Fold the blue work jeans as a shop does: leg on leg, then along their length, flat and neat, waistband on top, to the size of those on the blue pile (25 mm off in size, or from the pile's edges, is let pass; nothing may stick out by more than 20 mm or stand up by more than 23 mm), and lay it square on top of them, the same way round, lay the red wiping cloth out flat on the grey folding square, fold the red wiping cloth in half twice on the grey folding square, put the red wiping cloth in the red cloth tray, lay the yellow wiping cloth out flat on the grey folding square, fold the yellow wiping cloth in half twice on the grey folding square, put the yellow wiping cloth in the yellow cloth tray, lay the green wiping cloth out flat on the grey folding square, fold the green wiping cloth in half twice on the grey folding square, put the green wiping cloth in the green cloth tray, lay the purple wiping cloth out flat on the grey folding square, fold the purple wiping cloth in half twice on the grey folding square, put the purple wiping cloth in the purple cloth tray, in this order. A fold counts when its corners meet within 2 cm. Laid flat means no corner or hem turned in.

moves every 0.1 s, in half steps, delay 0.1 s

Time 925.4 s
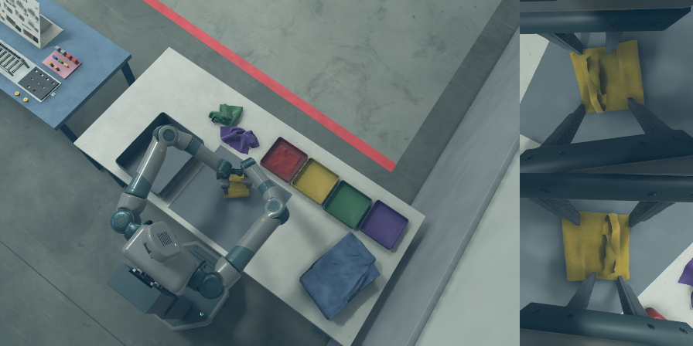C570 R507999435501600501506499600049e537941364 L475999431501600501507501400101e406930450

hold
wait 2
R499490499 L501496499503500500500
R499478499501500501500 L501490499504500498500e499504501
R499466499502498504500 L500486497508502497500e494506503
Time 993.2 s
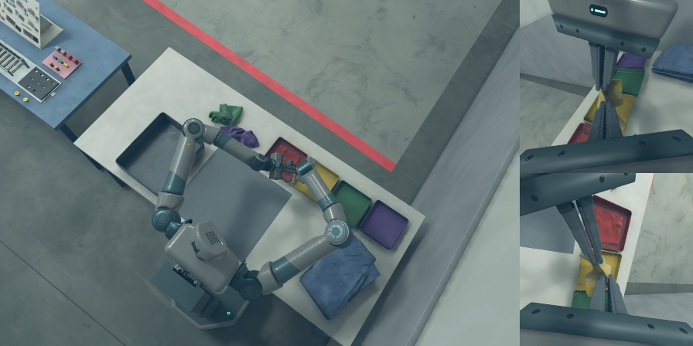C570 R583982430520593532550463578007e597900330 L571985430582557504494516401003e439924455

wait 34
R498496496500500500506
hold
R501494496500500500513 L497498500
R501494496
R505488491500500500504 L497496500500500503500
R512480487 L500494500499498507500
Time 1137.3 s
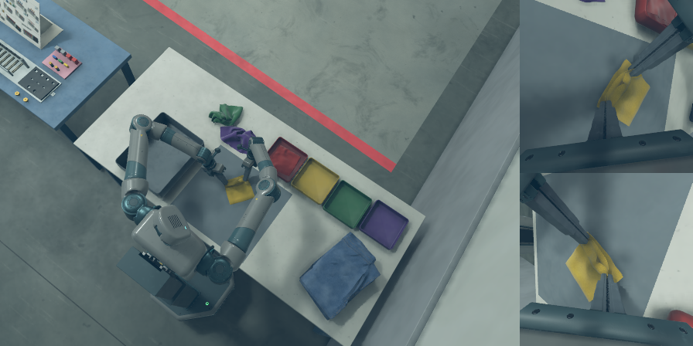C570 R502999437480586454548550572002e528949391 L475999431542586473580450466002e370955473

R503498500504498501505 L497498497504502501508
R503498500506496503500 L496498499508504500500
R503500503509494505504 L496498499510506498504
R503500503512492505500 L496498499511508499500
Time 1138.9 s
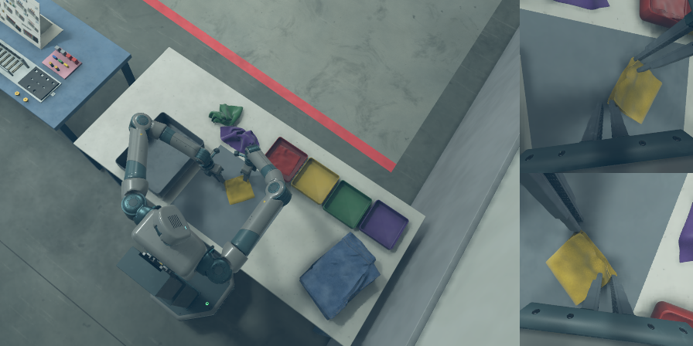C570 R504999440489598481546522586020e539935384 L469999434534592482581461457015e370951474

R505500507521500489500e511486491 L474478511505500510505
R505502507519500491500 L471472508505500510500
R505500507518500492500e514502491 L465468506506500511504
R505500507515500492500 L457462499506500511500
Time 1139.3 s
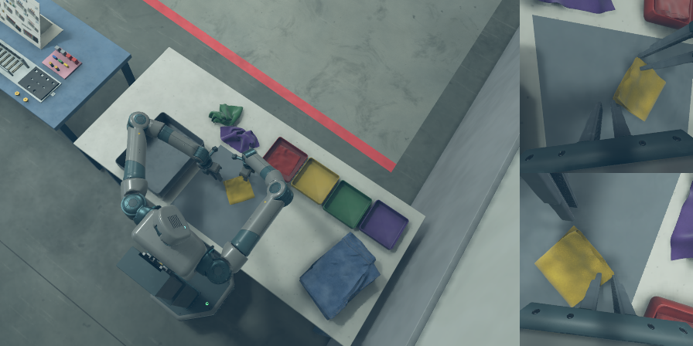C570 R505999441496600493547508588024e541931382 L465999436530594484583466456020e368948474

R505498507514500494500 L450458492508500512504
R506496508511500494500e507506495 L447456490506500514500
R506496508511500494500 L447454490508500515504
R506498508510500495500 L450458490508500515500
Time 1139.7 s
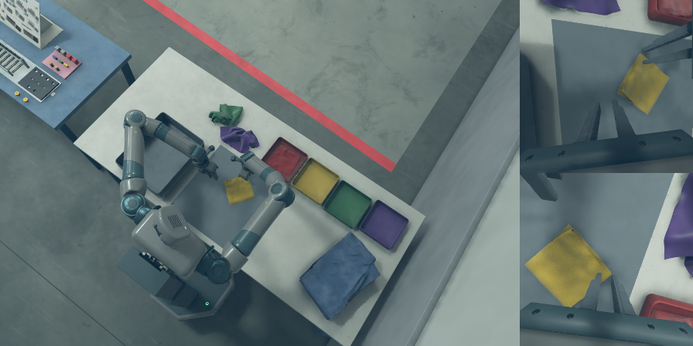C570 R506999443500600500547500588024e542930381 L458999436525596487585472455028e365943474

R506498508508500497500 L453460492508500515503e497460497
R508498510506500497500 L456464495506500514500
R506498511504500498500 L457466496506500514503
R508498512504500498500 L462468497506500514500
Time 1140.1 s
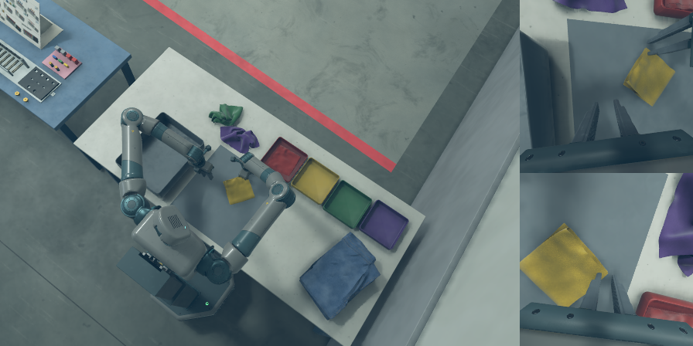C570 R507999444502600505547495588024e543930380 L450999435517598491587481454035e363937473

R506498514504500498505 L466470496506502514500
R506496511 L473476497506500511500
R506492508500500500500 L480480495503500508500
R506480505494500503500 L483486495503500506500
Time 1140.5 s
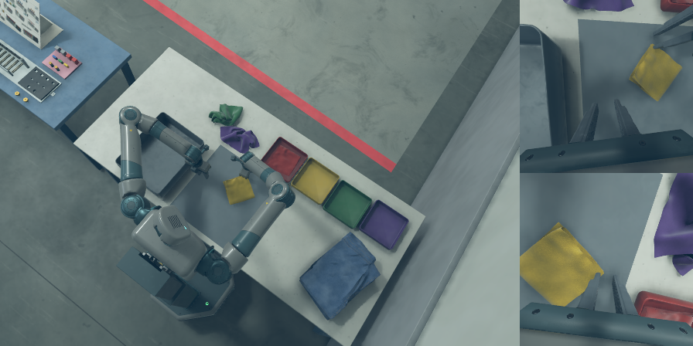C570 R508999447503600507547493588029e543931380 L445999435511599494588488453038e363932473

R504468504490500505500 L487488494502500504505
R503462503489500506500 L490490493
R501462501490500505504 L491492495
L496494496501500501497
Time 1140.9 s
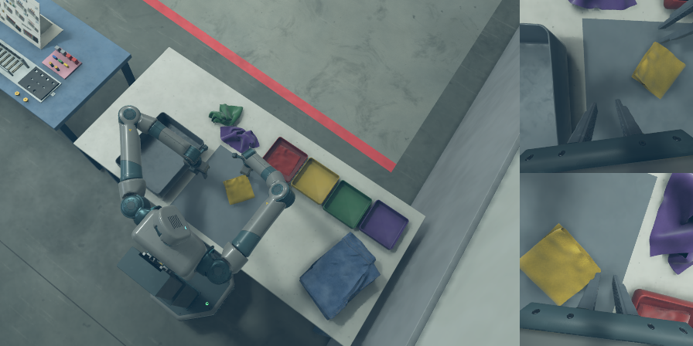C570 R509999448501600503547497588029e542931380 L442999435508600496588491453043e362931473

R501484499497500503497
hold
hold
hold
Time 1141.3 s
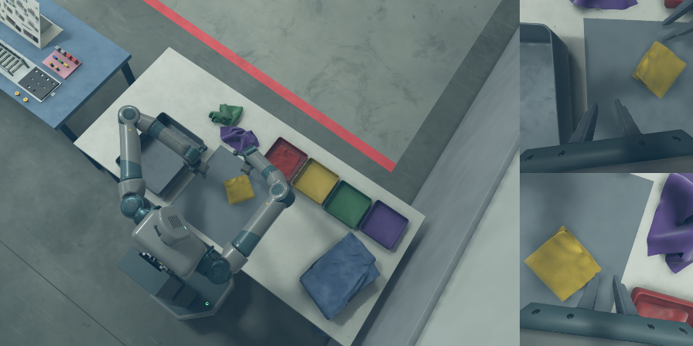C570 R509999448499600500547500588030e543930380 L441999435508600496588491453040e362930472

hold
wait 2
R497500494500500500503
R491504492497500500507
R484508485
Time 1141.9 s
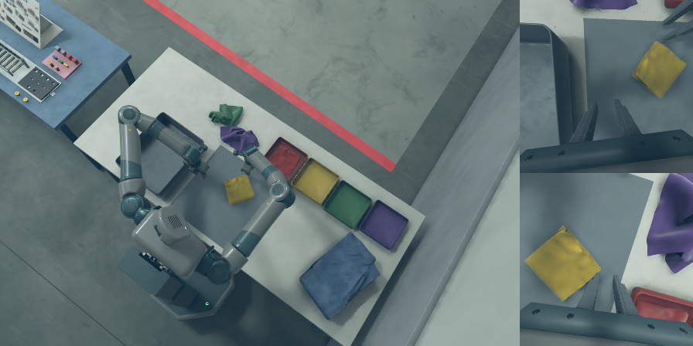C570 R509999448499600500547500588033e543930380 L442999435508600496588491453040e362930472

R479510481496500502503
R476512478496500502500e492510509
R476514476494500503500
R479516478
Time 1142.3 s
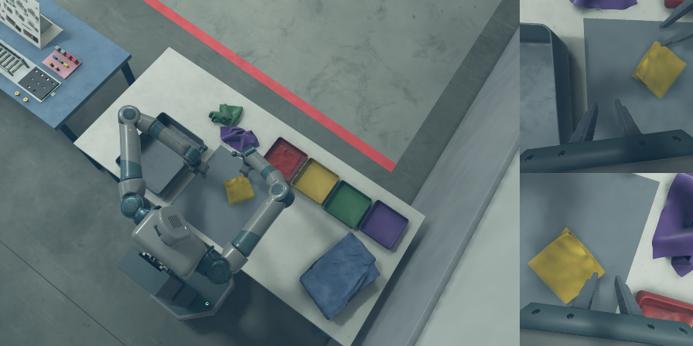C570 R506999446499600498547502588040e542931381 L441999435508600496588491453040e362930472

R486518482
R492518488
R497518489500500500505
R498518490
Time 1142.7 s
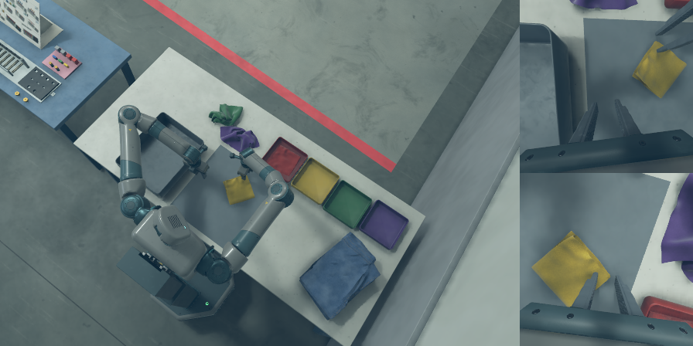C570 R503999444498600496547504588040e542933381 L442999435508600496588491453040e362930473

R500516492500500500496
R500514494
R500512494e496510504
R498510496
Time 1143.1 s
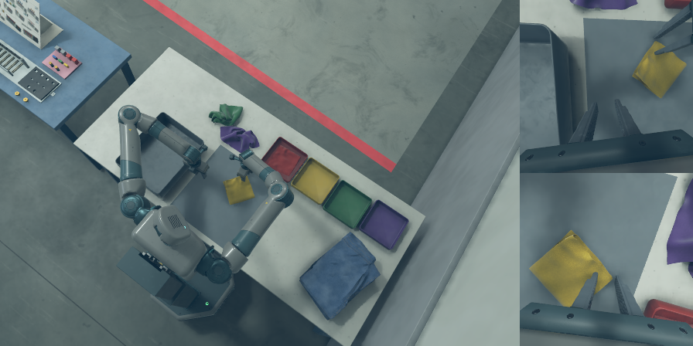C570 R503999442498600496547505588040e542935382 L442999435508600496588491453040e362930473

R500508494
hold
hold
R498508496500500500503
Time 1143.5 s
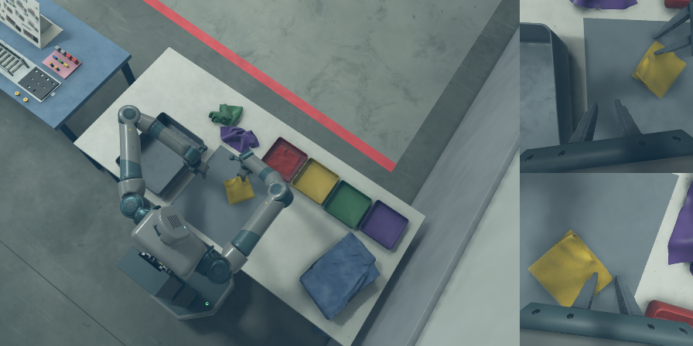C570 R503999442498600496547505588040e541934382 L441999435508600496588491453040e363930473

R498508496500500500503
R500508494500500500492
R498508493
R498508493501500499497
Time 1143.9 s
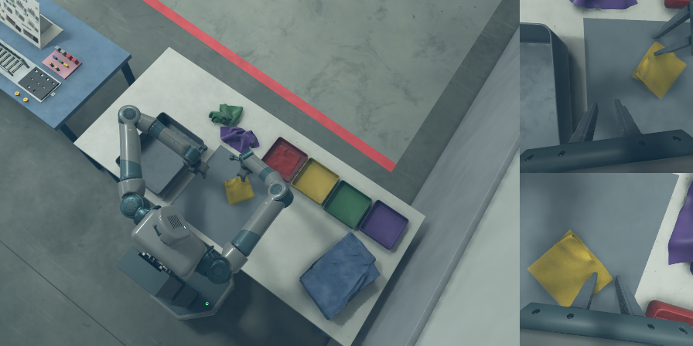C570 R503999442497600496547505588035e541935382 L441999435508600496588491453040e363930473

R497508492
R497508492501500499497
hold
R497508492500500500497
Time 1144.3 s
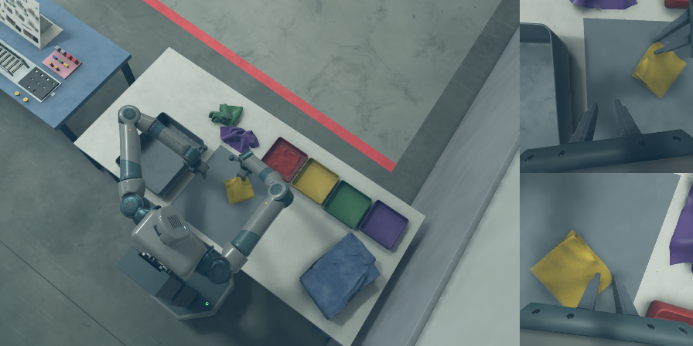C570 R502999442498600496547505588029e541934382 L441999435508600496588491453040e363930473

R497508489
R498508490500500500497
R498508490
R498508493500500500497
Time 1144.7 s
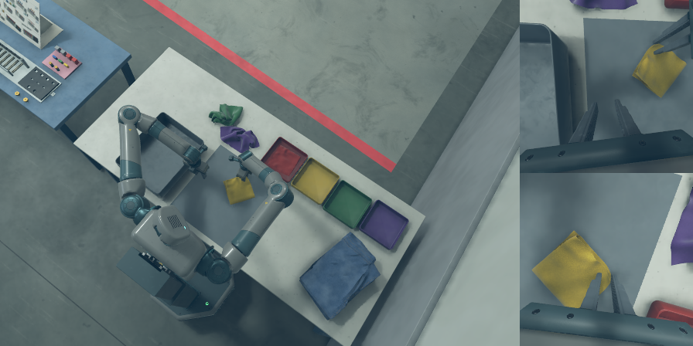C570 R502999441498600496547505588023e542934382 L441999435508600496588491453040e363930473

R498508493
hold
hold
R498508493500500500497
R498508493500500500496
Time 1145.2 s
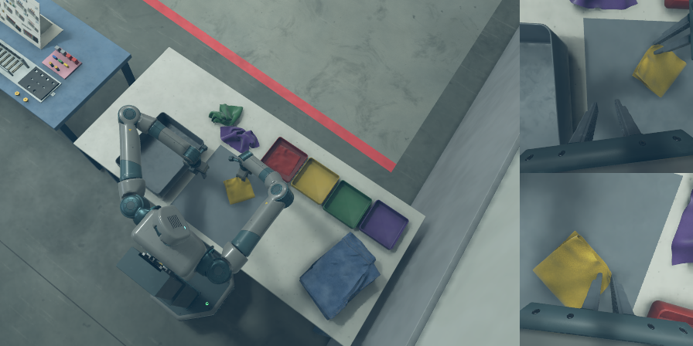C570 R502999441498600496547505588020e542934381 L441999435508600496588491453040e363930473

hold
R500508494
R501508493500500500497
R500508492
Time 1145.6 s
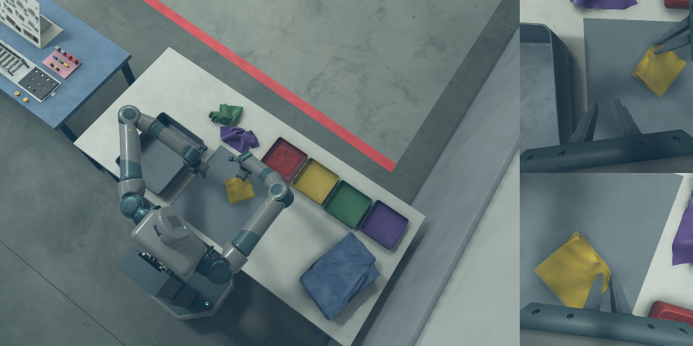C570 R502999440498600496547505588016e542934381 L441999435508600496588491453040e363930473

R500508492500500500497
R498508490
R498508490500500500497
hold
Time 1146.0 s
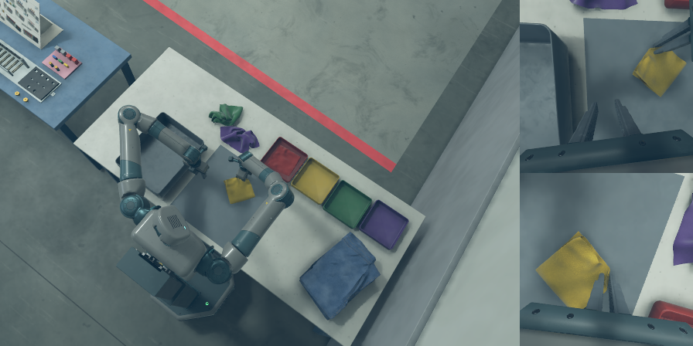C570 R501999440498600496547505588011e542934381 L441999435508600496588491453040e363930473

R497508492500498500497
R498506490
R497506489
R497506489500500500500
